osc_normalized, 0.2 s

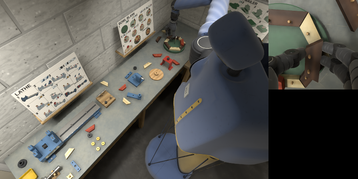R 105 -1059 928, -1 0 -100, 47 -88 0, 25, tips 0 -24 175, 15 24 177, -15 24 177. Base. Camera 370 380 2106, 4 -53 -84, -100 -8 0

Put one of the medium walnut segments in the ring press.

[-0.005, -0.002, -0.021, 0.000, 0.000, 0.000, 0.86, 0.000, 0.000, 0.000, 0.000, 0.000, 0.000, 0.000, 0.000, 0.000, 0.000, 0.000, 0.000]
